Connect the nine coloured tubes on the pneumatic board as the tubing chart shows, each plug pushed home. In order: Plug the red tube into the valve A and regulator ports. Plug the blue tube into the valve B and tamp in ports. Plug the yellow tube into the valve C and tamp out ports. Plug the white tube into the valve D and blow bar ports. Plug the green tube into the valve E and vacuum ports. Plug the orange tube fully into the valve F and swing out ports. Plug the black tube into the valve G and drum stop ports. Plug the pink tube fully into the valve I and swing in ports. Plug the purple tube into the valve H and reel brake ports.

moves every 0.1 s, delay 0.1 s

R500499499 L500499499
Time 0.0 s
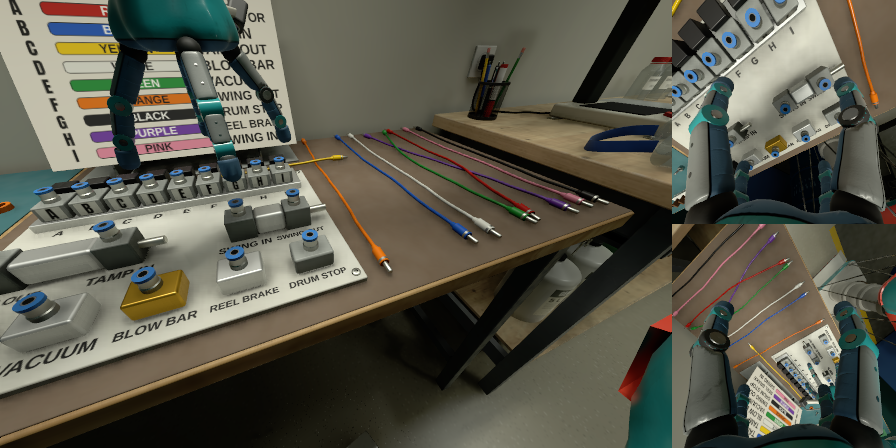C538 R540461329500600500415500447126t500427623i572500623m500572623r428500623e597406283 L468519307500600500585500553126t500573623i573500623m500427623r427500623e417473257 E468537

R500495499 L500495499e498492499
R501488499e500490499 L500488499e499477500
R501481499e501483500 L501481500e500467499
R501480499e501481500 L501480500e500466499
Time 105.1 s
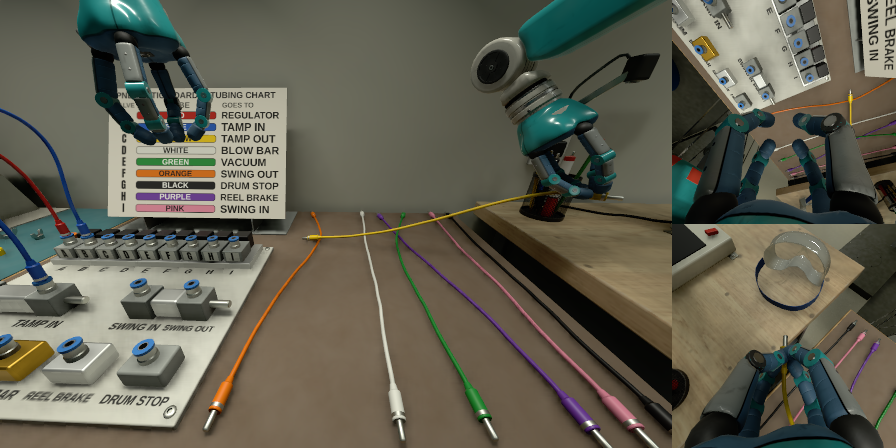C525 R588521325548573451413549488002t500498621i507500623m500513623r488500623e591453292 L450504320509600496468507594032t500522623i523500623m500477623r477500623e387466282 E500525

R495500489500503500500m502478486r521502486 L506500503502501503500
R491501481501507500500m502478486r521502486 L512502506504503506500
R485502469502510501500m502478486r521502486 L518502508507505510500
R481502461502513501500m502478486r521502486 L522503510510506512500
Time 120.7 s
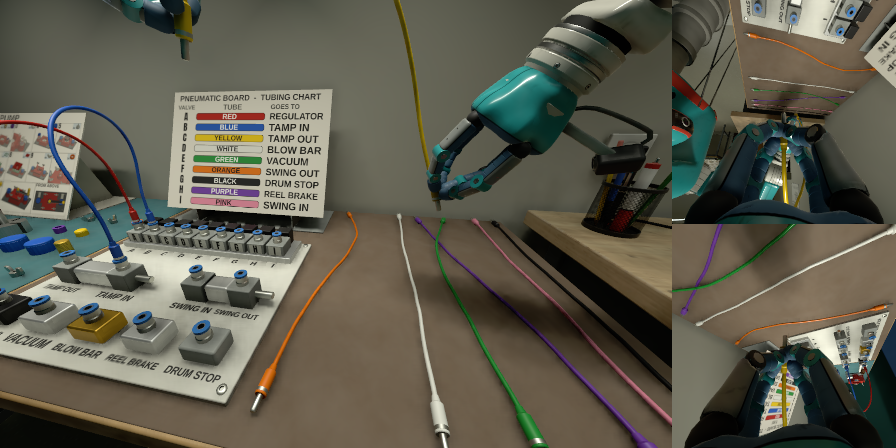C525 R534520318458585532409463480002t500498622i507500624m500513623r488500623e613442278 L466481307556583501440540569005t500504621i506500622m500486621r486500621e377468272 E500525

B505519564
B506521562
B507524558
R499499500 B507526549
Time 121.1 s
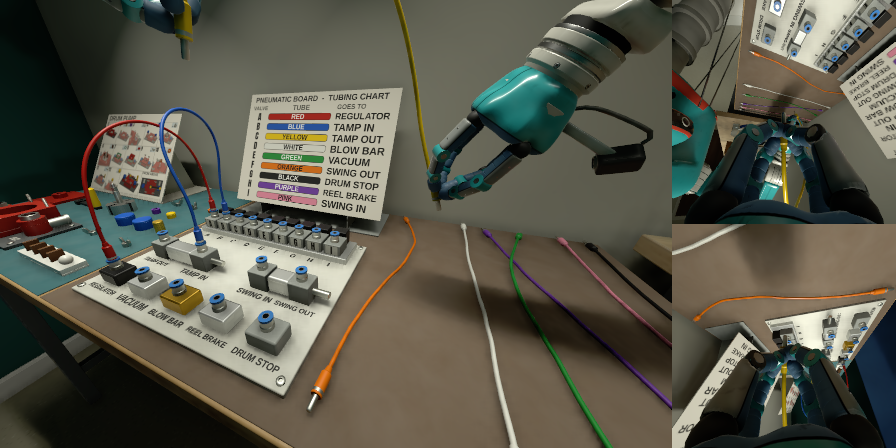C525 R534520318458585532409463480002t500498622i507500624m500513623r488500623e613442278 L466481307556583501439540569005t500504621i506500622m500486621r486500621e377468273 E500525

B507527536
Lm501513493 B507529525
R501498499 Lm501513493 B505531514
Lm501513493 B504532502
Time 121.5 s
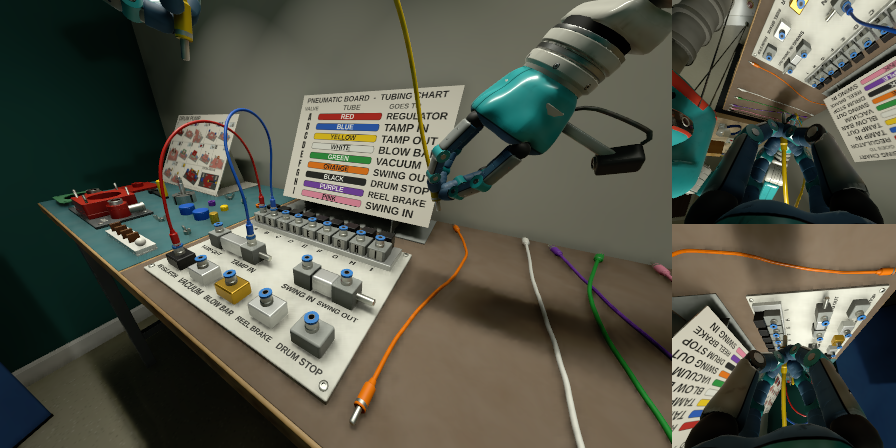C525 R534520318458585532409463480002t500498622i507500624m500513623r488500623e615442275 L466481307556583501439540569005t500504621i506500622m500486621r486500621e378468275 E500525

L501498498m501513493
Lm501513493
R500498498 Lm501513493
Lm501513493
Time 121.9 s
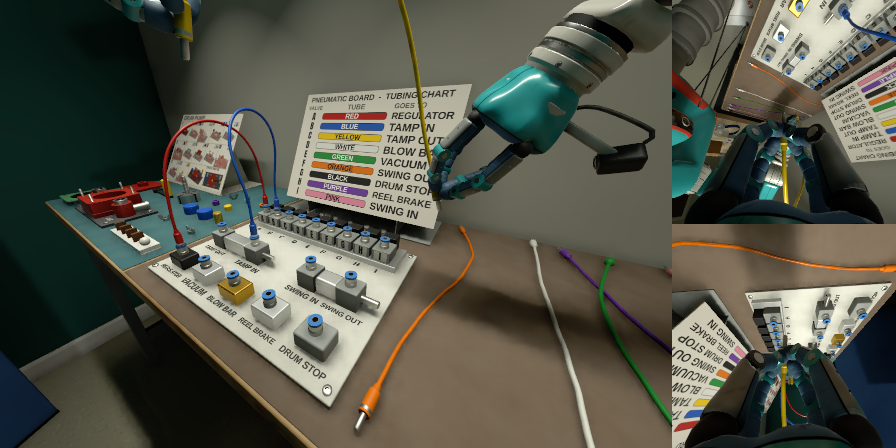C525 R534520318458585532409463480002t500498622i507500624m500513623r488500623e615442274 L466481307556583501439540569005t500504621i506500622m500486621r486500621e378467275 E500525

Lm501513493
Lm501513493
Lm501513493
Lm501513493
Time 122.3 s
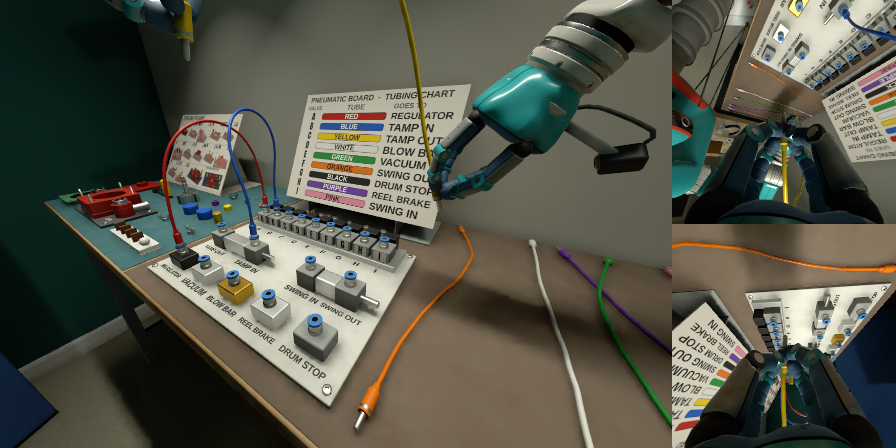C525 R534520318458585532409463480002t500498622i507500624m500513623r488500623e615442274 L466482307556583501439540569005t500504621i506500622m500486621r486500621e378468275 E500525

Lm501513493
Lm501513493 B500500500
R496498502 L497499503m501513493
R489497506501500501500 L491500509500501499500m501513493
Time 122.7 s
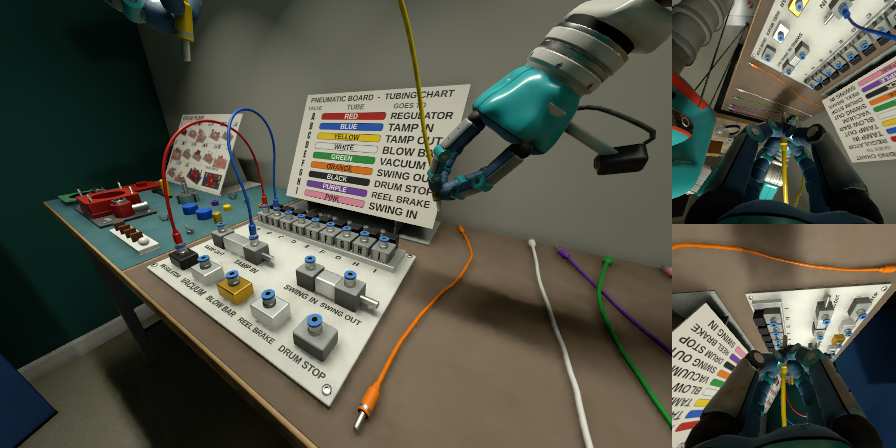C525 R534520318458585531409463480002t500498622i507500624m500513623r488500623e615442275 L466482307556583501439540569005t500504621i506500622m500486621r486500621e378468275 E500525

R479497516501501501500 L483503519500502499500m501513493
R469497524502501502500 L476505530500502498500m501513493
R463495529502501503500 L470504536500503497500m501513493
R460493530502502503500 L467505537500503498500m501513493
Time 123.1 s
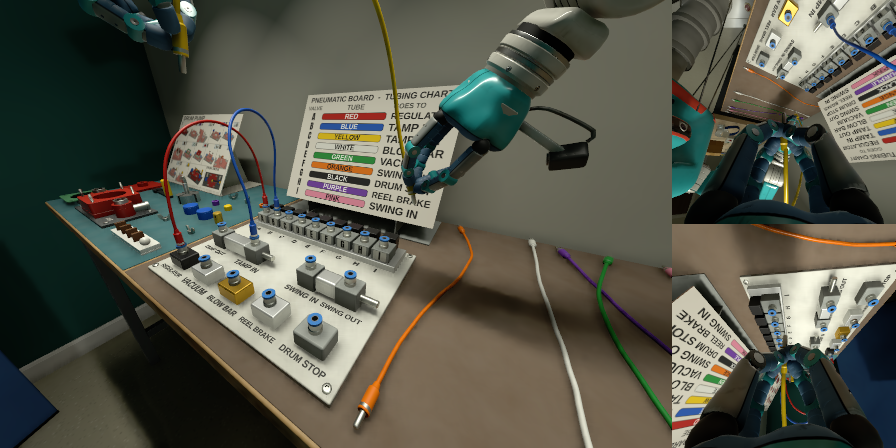C525 R523519326456583534410461480002t500498622i507500624m500513623r488500623e604444283 L458484317558582499442541570005t500504621i506500622m500486621r486500621e377471274 E500525

R458492531503502503500e461506521 L467505538500503498500m501513493
R457492532503502503500e459505518 L467506540500504498500t500491495i484500490m501514493r512499494
R457492533503501503500t500510494i480500487m500482490r518500490e459508516 L466506541501504498500t500492495m501513493r511499494
R458493533503501503500t500511493i478500485m500480488r520500488 L466505541501503498500t500490494i483500489m501515492r513499493
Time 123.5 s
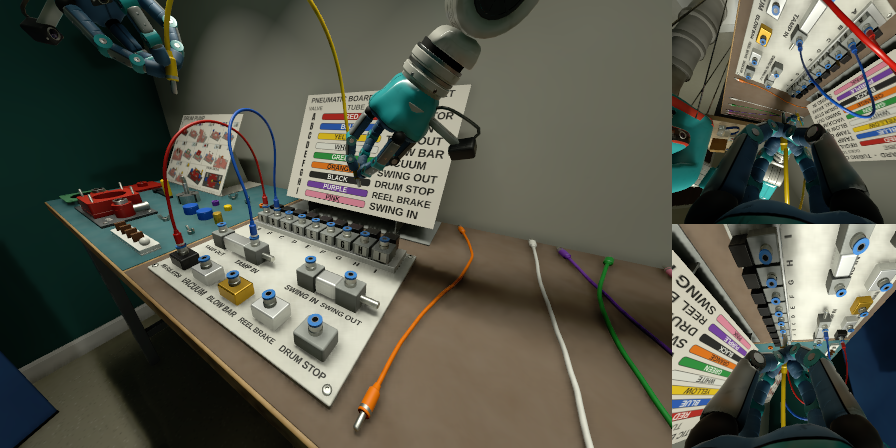C525 R504517340454580537411458481002t500498622i507500624m500513623r488500623e587447291 L443487334561579495448544573005t500504622i506500622m500486621r486500621e381473278 E500525

R461494532503502503500t500512491i476500483m500478486r522500486 L467507538501502498500t500489493i481500487m501517490r515499492
R464496529502502503500 L470512534500502498500t500487491i479500485m501519488r517499490
R471500522502501502500 L475521526500502498500m501518489r517499490
R481505514 L482533516m501518489r517499490
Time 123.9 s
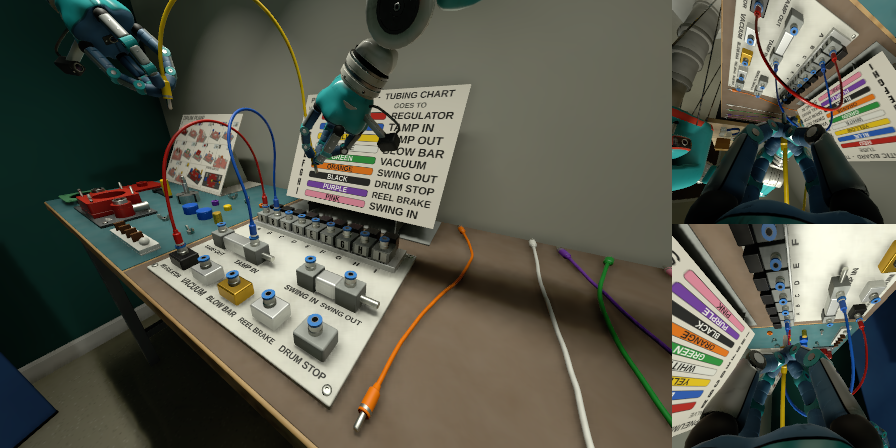C525 R488515354451578540413455482001t500499621i507500624m500513623r488500623e571455295 L429491350564577493453546575004t500504621i506500622m500487621r487500621e392472285 E500525

R489509508t500507496i482500489m500484491r516500491 L487543507t500490494i482500488m501515492r514499493
R493511504 L489549502501500501500t500493496i485500491m501512494r511499495
R495513503 L491550501m501512494r511499495e498521498
R496514503 L494551501t500492495m501512493r511499494
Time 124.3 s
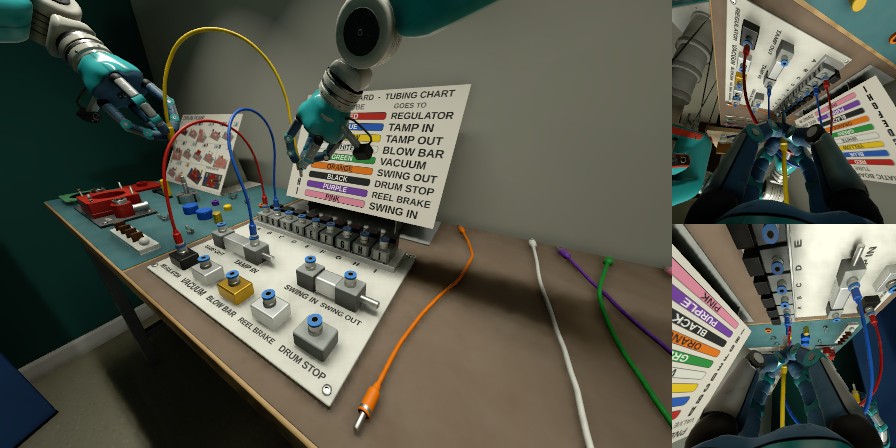C525 R483520358451577541413455481002t500498621i507500624m500513623r488500623e566460296 L423511353564577493454545576004t500504622i507500623m500487621r486500622e392480285 E500525

R494514505 L502546499500500500500r512500493
R491516507 L512538497t500494497i488500493m500509496r509500496
R488517510 L523527496t500495497i489500493m500508496r508500496
R485519513 L534517495t500493496i486500492m500510495r510500495
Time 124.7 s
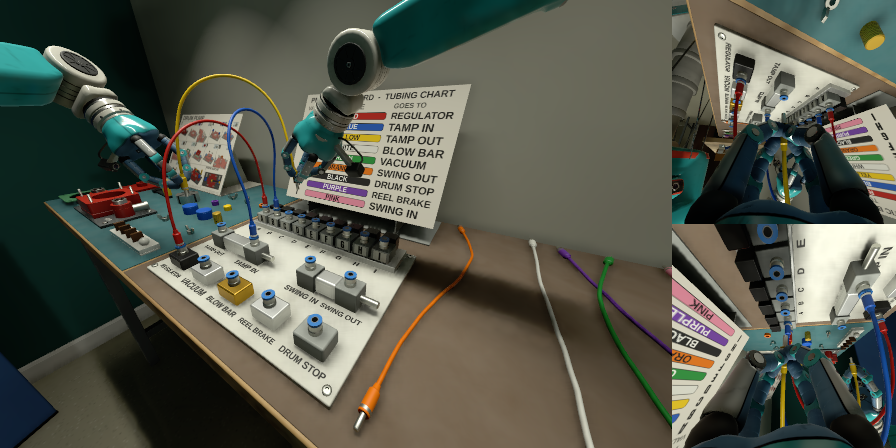C525 R480527361451577541413455481002t500498621i507500624m500513623r488500623e560468297 L426531353564577493454546576005t500504622i507500623m500486622r486500622e393490284 E500525

R486519512 L534512494t500495497i490500494m500507497r507500497
R490518508 L525512495
R495514504 L513510497
R498510501 L505508499t500493496i487500493m500510495r509500495
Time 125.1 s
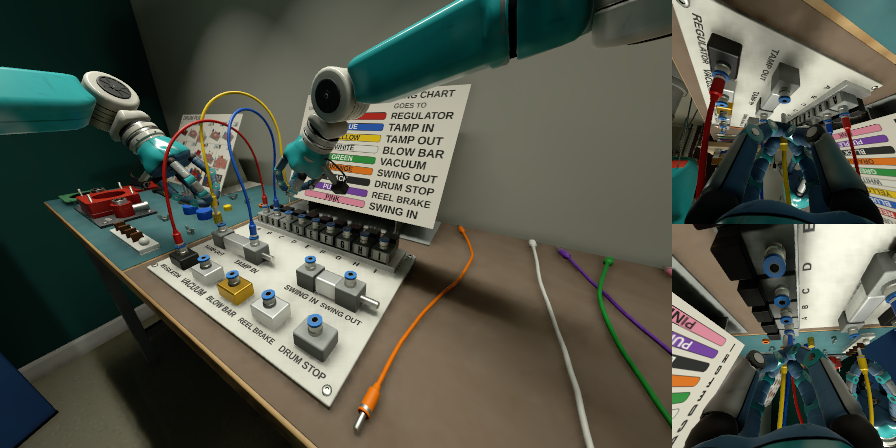C525 R474536365451577541413455481002t500498621i507500624m500513623r488500623e551478295 L438537352564577493454545576006t500505622i507500623m500486622r486500622e394495283 E500525

R500504500501501501500 L501504499t500492495i485500491m500512494r511500494
Lt500490494i483500489m500514492r513500492
R500499499500500500500 Lt500489493i481500487m500516490r515500491
Lt500491494i483500489m500514492r513500493
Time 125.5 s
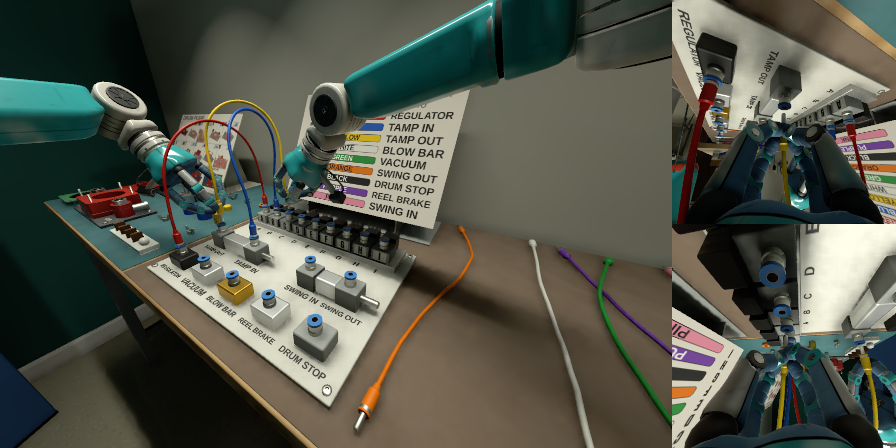C525 R474538366451576542413454482002t500498621i507500624m500513623r488500623e551479295 L439539352564577493454546576004t500504622i507500623m500486622r487500621e395496283 E500525

Lt500496498i490500495m500507497r506500498
Lt500494497i487500493m500509496r509500496
R500499499 L500500500t500492495i484500490m500512494r512500494
R499501499 L499502500t500493496i486500492m500511495r510500495
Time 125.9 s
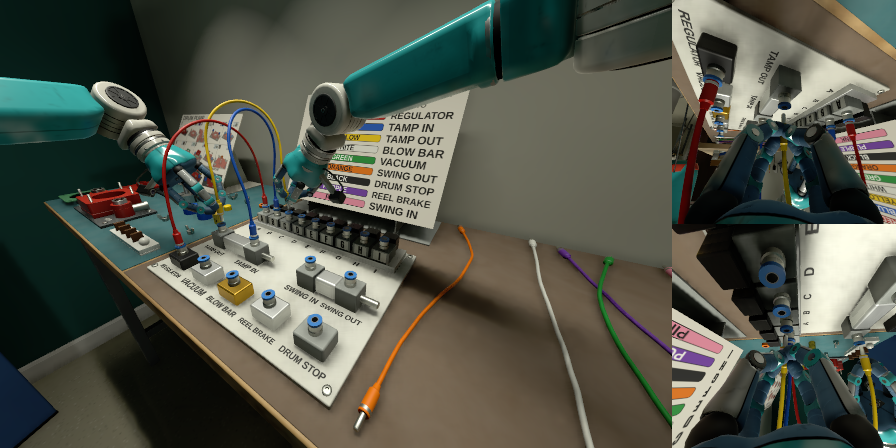C525 R474539366451577542413454481002t500498621i507500624m500513623r488500623e551479295 L439539352564577493454546576005t500504622i507500623m500486622r486500622e395496283 E500525

R498503498 L499504500t500492495i484500490m500513493r512500494
R499503498 L499505500t500491494i482500488m500515492r514500492
R500503499 L500504500t500489493i480500486m500517490r516500491
R500503500 L500503499t500491494i482500488m500515492r514500492
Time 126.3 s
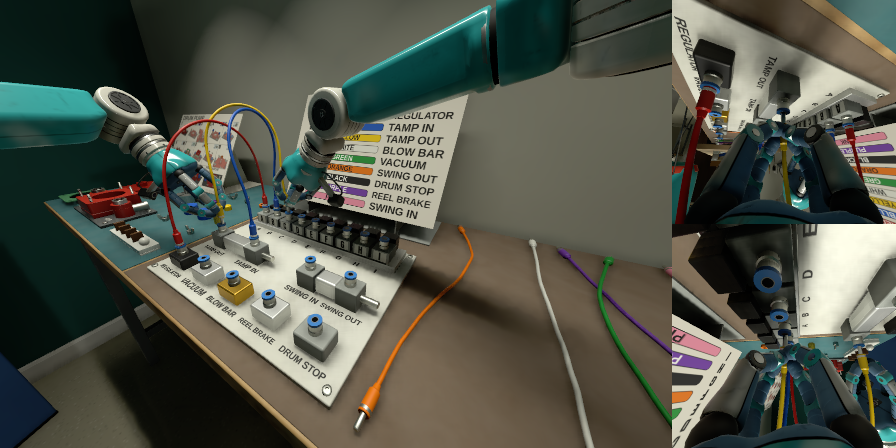C525 R473540365451577542413454482002t500498621i507500624m500513623r488500623e550481294 L438541352564577493454546576004t500503621i507500623m500486622r487500621e396496284 E500525

R500502499 L500502499t500493495i484500490m500512493r511500494
Lt500492495i483500489m500513493r512500493
Rt500509494i480500487m500482490r518500489 Lt500491494i481500487m500516491r514500492
Rt500511493i478500485m500480488r520500488 Lt500489493i479500485m500518490r516500490
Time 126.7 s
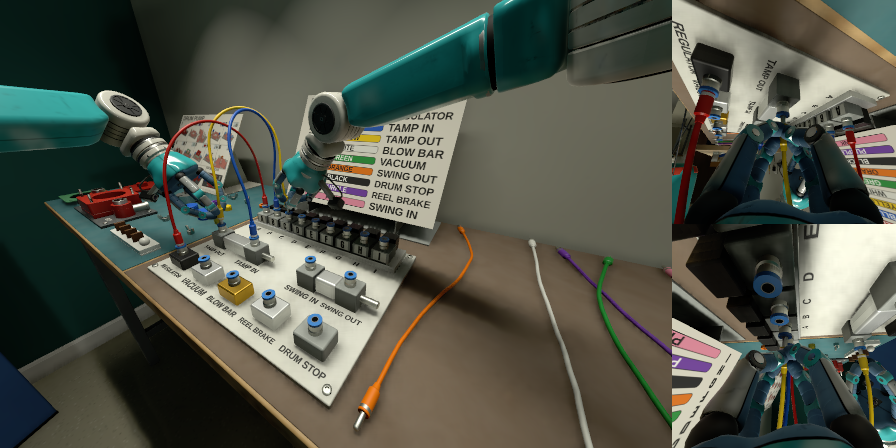C525 R473541366451576542413454481002t500498621i507500624m500513623r488500623e550481294 L438542352564577493454545576004t500503621i507500623m500486622r487500621e396497284 E500525

Rt500512492i476500483m500478487r522500486 Lt500489492i478500484m500519489r517500489
Rm500478486 L501501499
L501502499r517500490
L500503499m500518489
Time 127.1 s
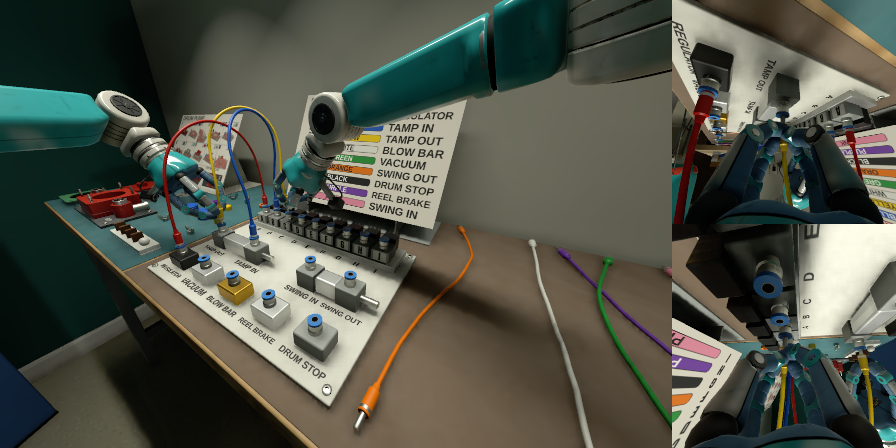C525 R473541366451576542413454481001t500499621i507500624m500513623r488500623e550481294 L439542352564577493454545576003t500502620i507500623m500486621r487500621e397497284 E500525

hold
hold
hold
R500500499
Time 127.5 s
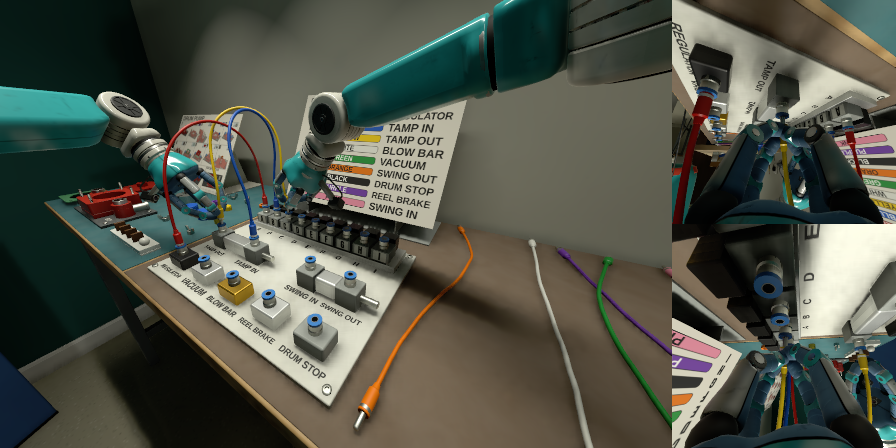C525 R473541366451576542413454481001t500499621i507500624m500513623r488500623e550481294 L438542352564577493454545576003t500502620i507500623m500486621r487500621e397497284 E500525

Re498498500
R501501497 L499502499
R502502496 L498502499
R503503496 L498502499
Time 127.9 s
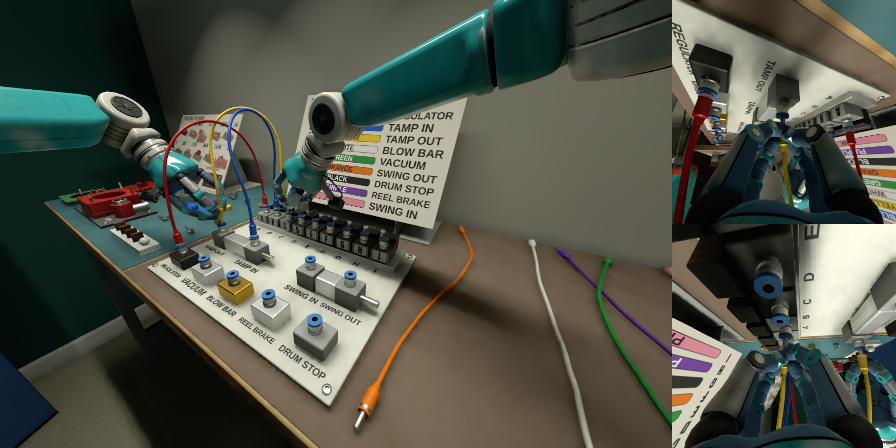C525 R474541365451576542413454481000t500499621i507500624m500513623r488500623e550480295 L438542352564576493454545576003t500502620i507500623m500486621r487500621e397497284 E500525

R503504496 L499503499
R502506496 L499504499
R501506498 L499505499m500518490
hold
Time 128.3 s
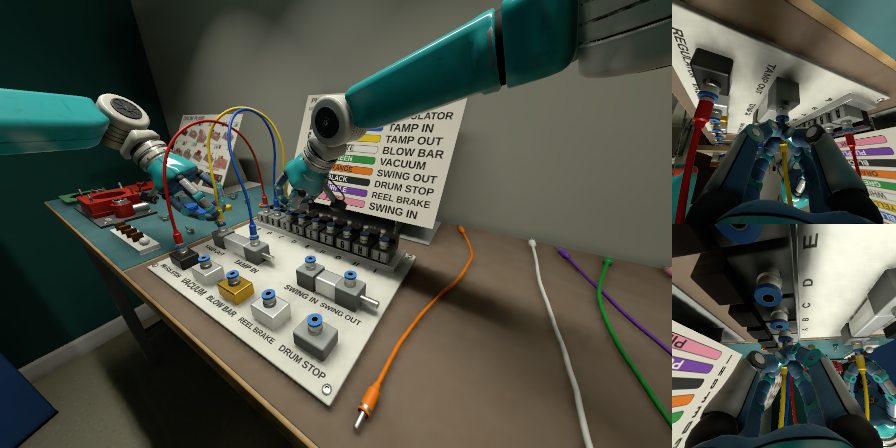C525 R474542365450576542413454481000t500499621i507500624m500513623r488500623e551480295 L438543353564576493454545576003t500502620i507500623m500486621r487500621e397497284 E500525

hold
hold
R501507498 L499507499
R501510498t500518485i467500471m500469476r532500475 L498510499t500483486i469500473m500528480r527500480
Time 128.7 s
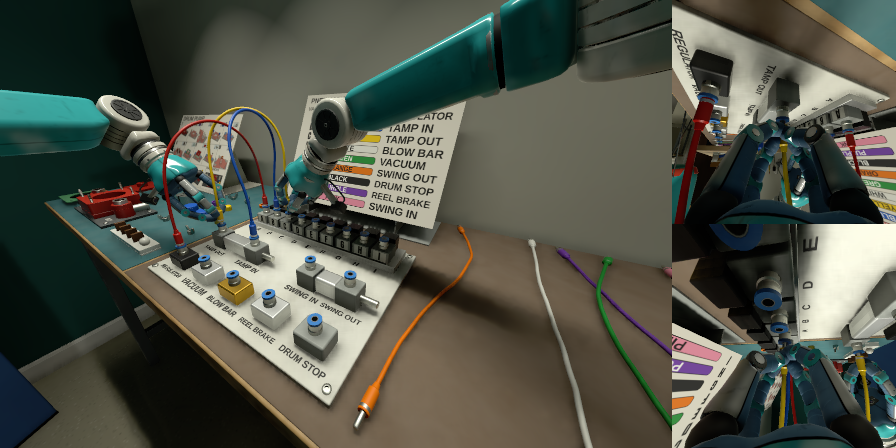C525 R474542365450576542413454481000t500499621i507500624m500513623r488500623e552481295 L438543353564576493454545576003t500502620i507500623m500486621r487500621e397497284 E500525

R501513498t500524478i460500458m500462464r538500463 L498513499t500477480i463500461m500535470r534500470
R501515498i460500457m500461463r539500462 L498516500t500477479i462500460m500536469r535500469
R501517498 L497517500
R501516498t500522479 L497516499t500478480m500536468
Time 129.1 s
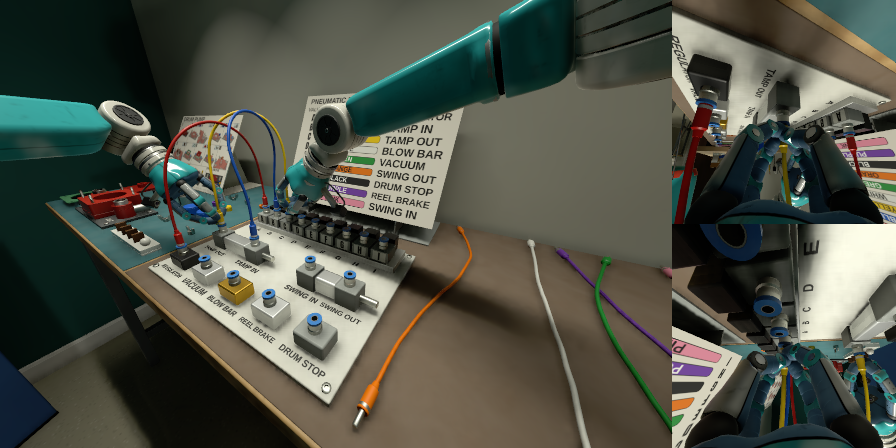C525 R474544365450575543414453481000t500502619i507500623m500513623r488500623e551482295 L438545353565576493455545577001t500501619i506500622m500486621r488500621e398498285 E500525

R500515498
R500516499 L498517499
hold
R500516498 L497517500
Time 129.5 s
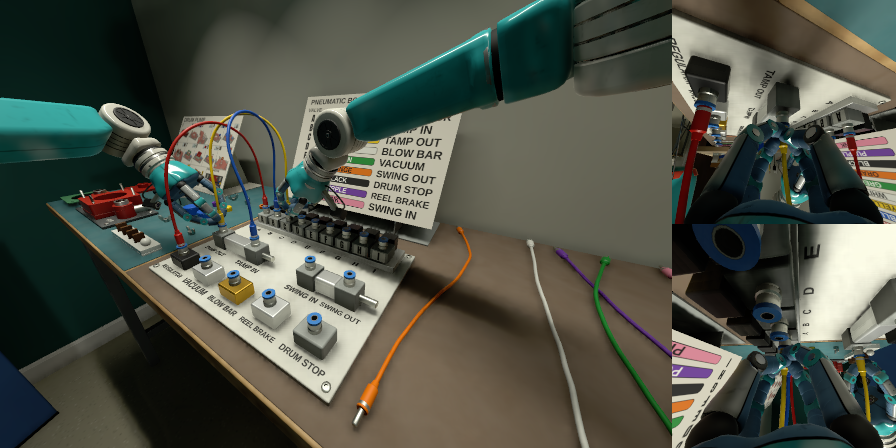C525 R474545366449574544414453480000t500502619i507500623m500514623r488500623e551483296 L438545353565576494455545577001t500501619i506500622m500486621r488500621e398498286 E500525

hold
R500515498 L497516500
R500509499 L498510499
R499503499 L498504499e495498498
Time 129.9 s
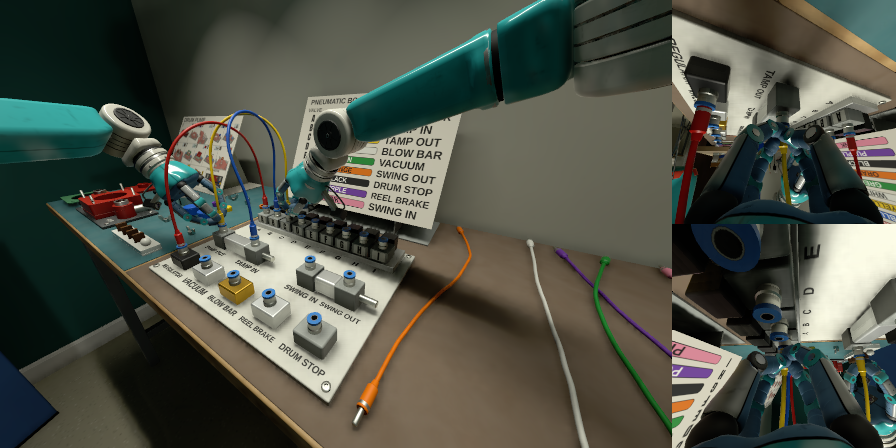C525 R474545365449574544414453480000t500502619i507500623m500514623r488500623e551483296 L438545353565575494455545577001t500501619i506500622m500486621r488500621e398498285 E500525

R499501499 L498503499e496497499
hold
hold
R499500500t500521480i460500459r538500463 L499501499t500483486i469500472m500529478r528500478
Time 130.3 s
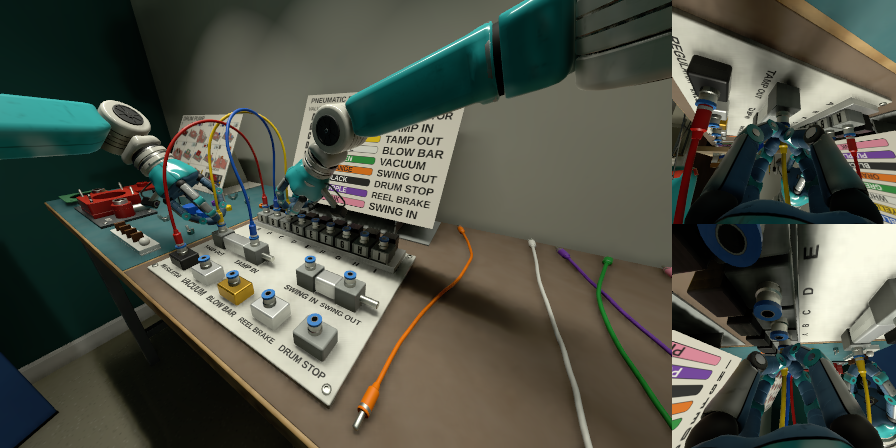C525 R475544365451576542413454481000t500502619i507500623m500513623r488500623e551482295 L438545352564576493454545576001t500501619i506500622m500486621r488500621e397497284 E500525

R499498500t500512488i470500472m500469475r530500475 L499499499t500494496i488500493m500511494r511500494
R499497499t500492499i493500492m500490492r509500492 L498498499t500501500i501500500m500499500r499500500
R500496499t500479503i513500499m500507499r492500499 L498497499t500502500i502500500m500498500r498500500
R501495498t500479504i515500500m500510500r489500500 L498497499t500503500i502500499m500497500r497500500
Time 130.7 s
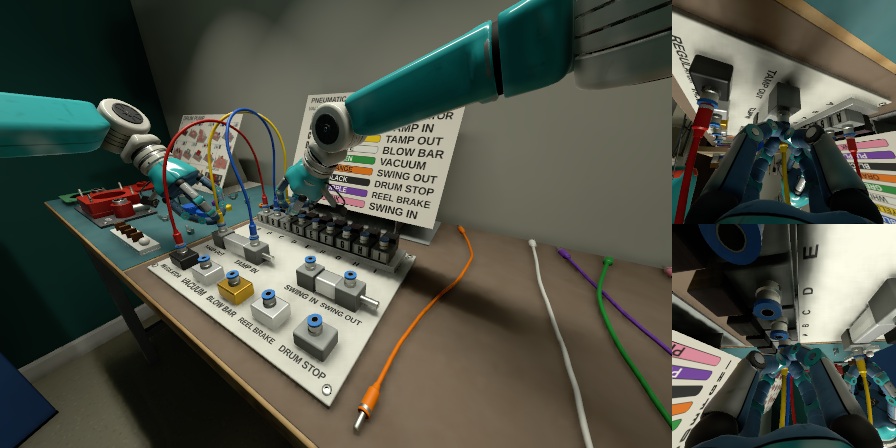C525 R475544364451577542413454481002t500499618i508500622m500514622r487500622e551481295 L437545352564577493454546576004t500502620i509500623m500485622r486500621e396497284 E500525

R501494498t500481506i513500502m500511502r488500502 L499496499t500504500i502500499m500497500r497500500
Rt500491502m500509502 Lt500515502i512500500m500489501r488500501
Ri504500501m500503501r497500501 Lt500516503m500489501r487500501
Rt500499500m500499500 Lt500514502m500493501r491500501
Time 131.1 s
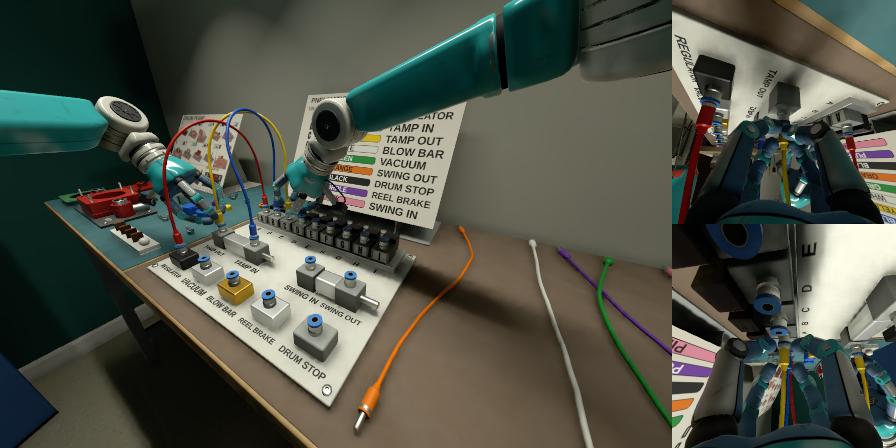C525 R475543364451577542413454481033t500478623i521500623m500524623r476500623e552480295 L437544352564577493454545576020t500511621i515500623m500478622r479500622e396497284 E500525

Rr501500500 Lt500507502m500499501r498500501
R501498498r501500500 L499498499m500503501r504500501
R503495497r501500500 L497495500
R505491495 L493490500t500501500i501500500m500503500
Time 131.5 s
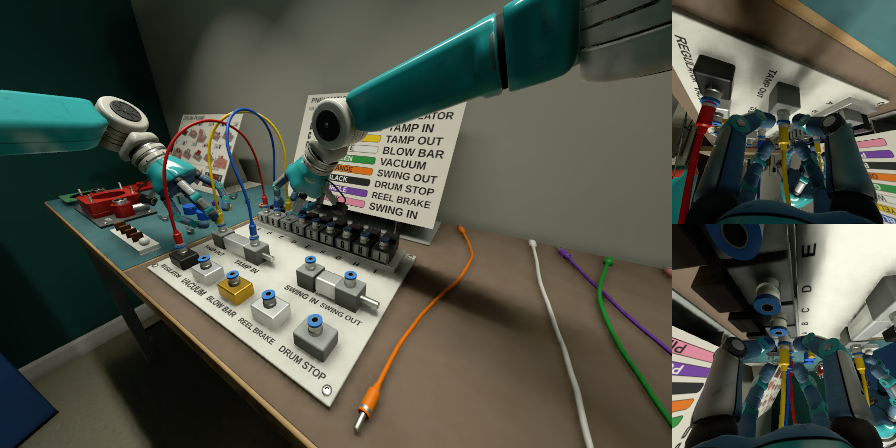C525 R475543364451577541413454481032t500477623i523500623m500523623r477500623e553479295 L437544352564577493454546576033t500522623i522500623m500475623r475500623e396496284 E500525

R508485492499500499500e514480502 L486483501500500501500
R511481489498501498500e516474502 L478476502501501502500
R512478489497502498500e514474502 L471470502501502504500
R512477488495503497500 L467467502502503506500
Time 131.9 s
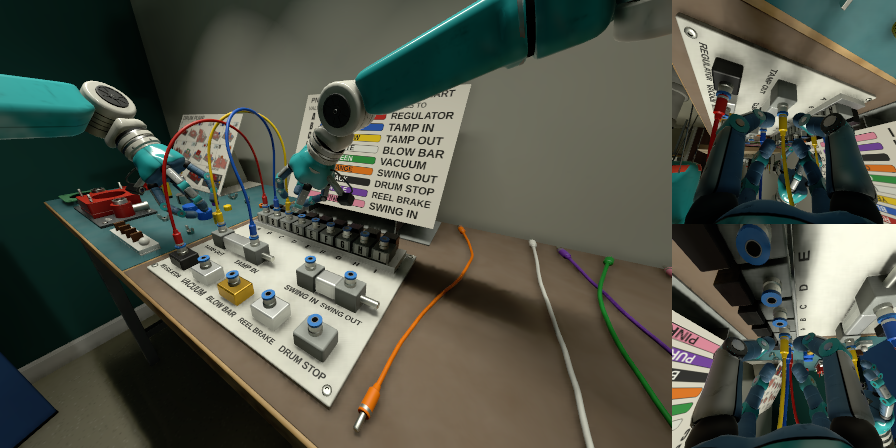C525 R479537360453578541412455483032t500477623i523500623m500523623r477500623e559470296 L429536353562578493454544577032t500523623i522500623m500477623r478500623e394490285 E500525

R513476487494504495500 L467466500502503507500
R515478486493504494500 L471467494502503508500
R521481484491505493500 L483471484502504508500
R527484480490506492500 L496476474502504508500
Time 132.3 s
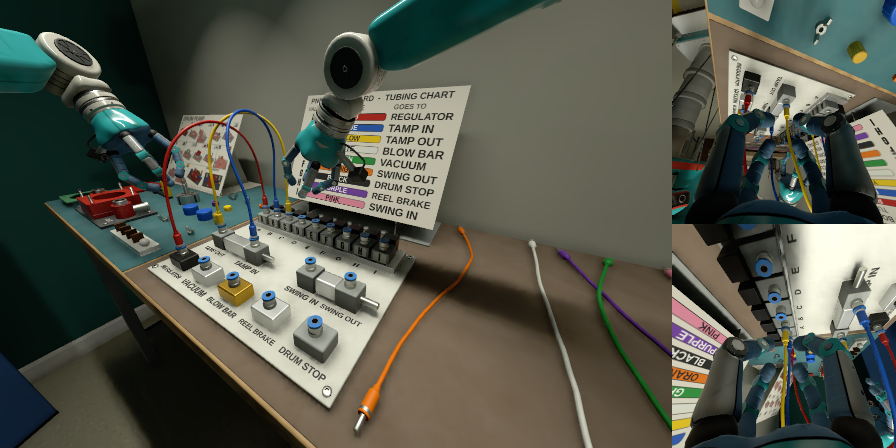C525 R486528355461585536408461493032t500477623i523500623m500523623r477500623e564460296 L416523352553585493453536580032t500523623i523500623m500477623r478500623e388482282 E500525

R531486477489506492500 L506481464502504509500
R534488475488506491500e518479495 L513483457502504509500e467494475
R537488473487507490500 L517484453502505509500e472489476
R539488472487508490500 L518484451502505509500
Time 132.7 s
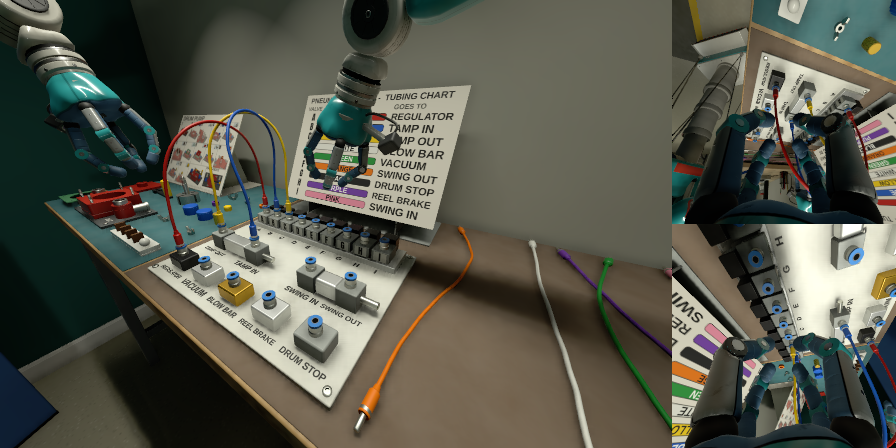C525 R500522345476594524404473507032t500477623i523500623m500523623r477500623e572450294 L419515336540591493453527584032t500523623i523500623m500477623r478500623e374478271 E500525

R541487471487508490500 L518483451502505509500
R541488471486508489500 L518483450502505509500
R539488472487508490500e517485492 L517483451501504509500
R537489474487507490500e516487492 L516484454501504509500
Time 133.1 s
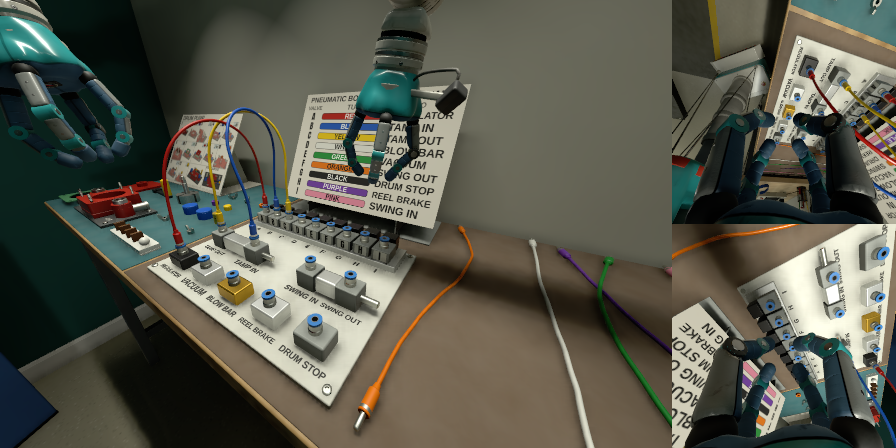C525 R518518333493600506403491523032t500477623i523500623m500523623r477500623e581443291 L426508315526596494456518588032t500523623i523500623m500477623r478500623e367473264 E500525

R531489479489506492500e513490493 L514486462501504508500
R521492485493504494500 L510489473501503505500
R512495491496502496500 L505493485500502502500
L501496494500501501500
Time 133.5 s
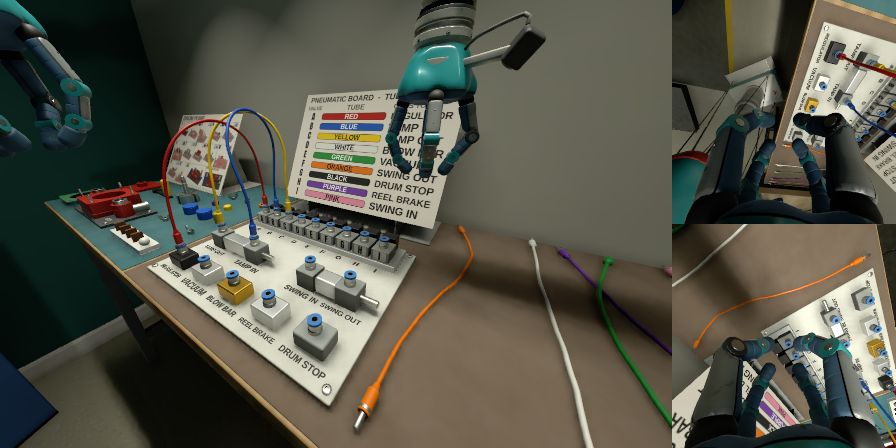C525 R530514324503600493405505530032t500477623i523500623m500523623r477500623e586440289 L431504301516599495458511590032t500523623i523500623m500477623r478500623e366469262 E500525

hold
hold
hold
B500500497
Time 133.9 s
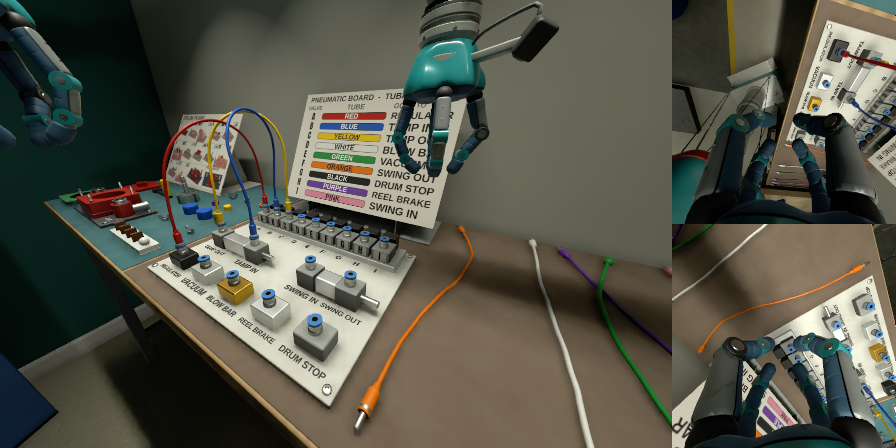C525 R531514324504600492405506531032t500477623i523500623m500523623r477500623e586440288 L431503301515599494459511590032t500523623i523500623m500477623r478500623e367469262 E500525

B499500489
B498500476
R501498498 L501499498 B497500463
L502499499 B496498453
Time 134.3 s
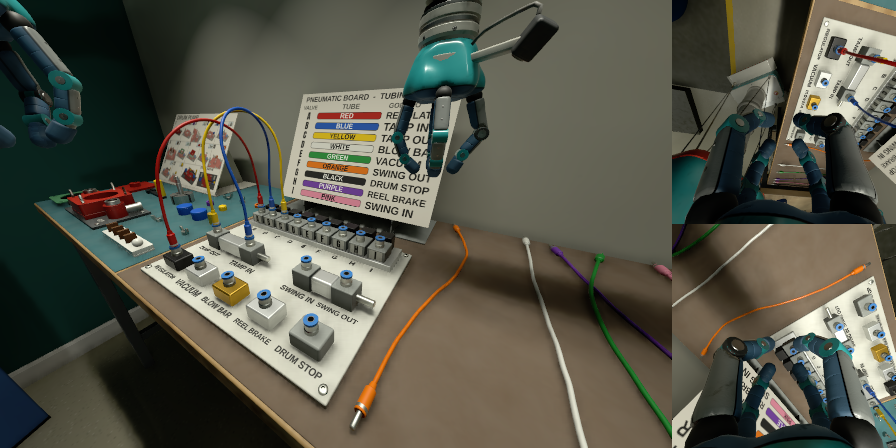C525 R531514324504600492405506531032t500477623i523500623m500523623r477500623e587440287 L431503301515599494459511590032t500523623i523500623m500477623r478500623e367469264 E500525

L501499500 B496497445
R501499500500501500500 B495496436
B495494429
L501498499 B494492424
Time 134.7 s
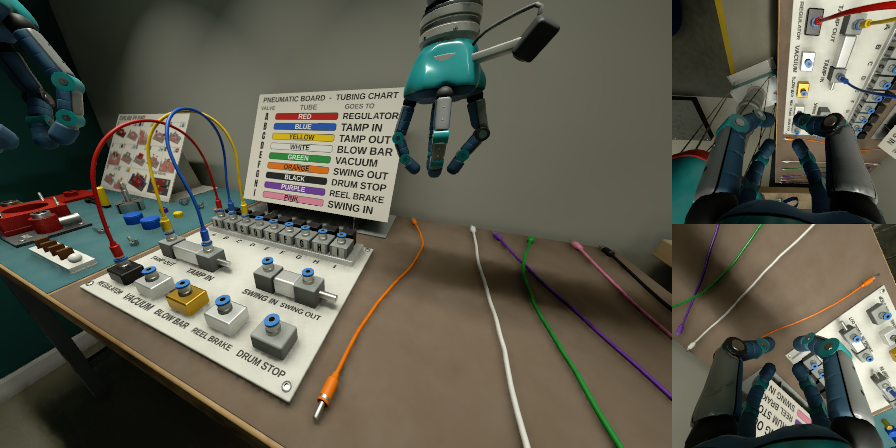C525 R531514324504600492405506531032t500477623i523500623m500523623r477500623e588440286 L432503301515599494459512590032t500523623i523500623m500477623r478500623e368469266 E500525

B494490421
R501499500 B493487417
B493485417
B492482421
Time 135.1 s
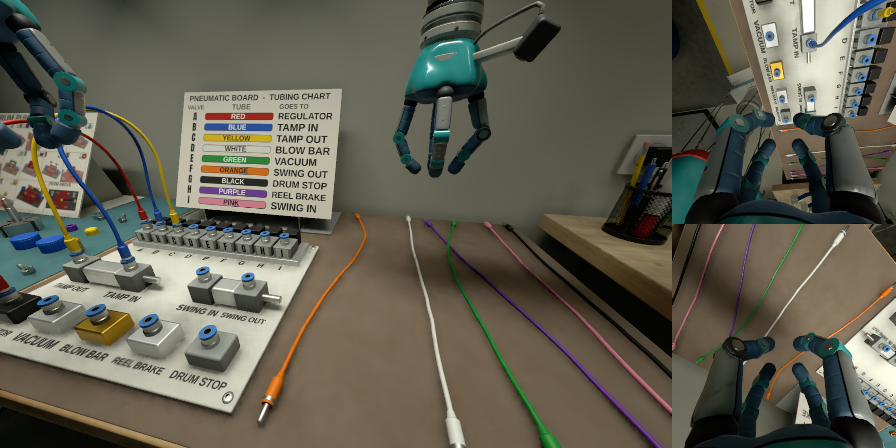C525 R531514324504600492405506531032t500477623i523500623m500523623r477500623e588440286 L432503301515599494459511590032t500523623i523500623m500477623r478500623e368469267 E500525

B492479428
B491476433
B492474438
B493472441
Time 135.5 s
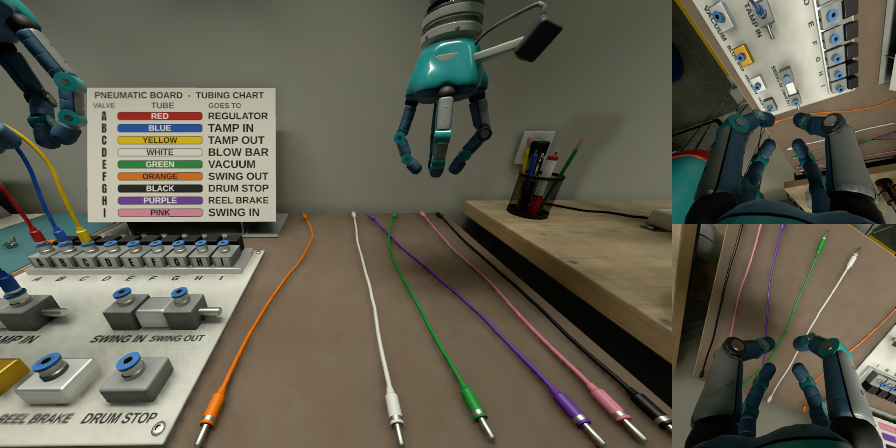C525 R531514324504600492405506531032t500477623i523500623m500523623r477500623e588440286 L432503301515599494459511590032t500523623i523500623m500477623r478500623e368469266 E500525

B495470452
B496468463
R499498500 B498467475
L499498497
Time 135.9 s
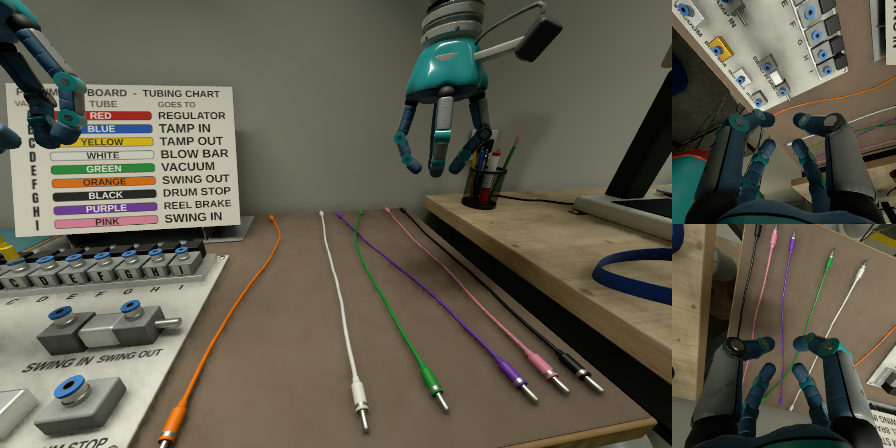C525 R531514324504600492405506531032t500477623i523500623m500523623r477500623e587440287 L432503301515599494459512590032t500523623i523500623m500477623r478500623e367469263 E500525

hold
R500499499
hold
hold
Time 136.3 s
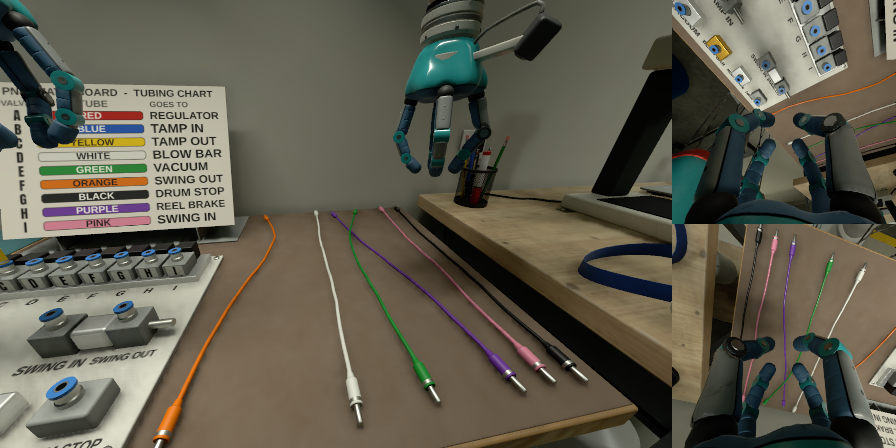C525 R531514324504600492405506531032t500477623i523500623m500523623r477500623e586440288 L432503301515599494459511590032t500523623i523500623m500477623r478500623e367469263 E500525

hold
hold
R499498499
hold
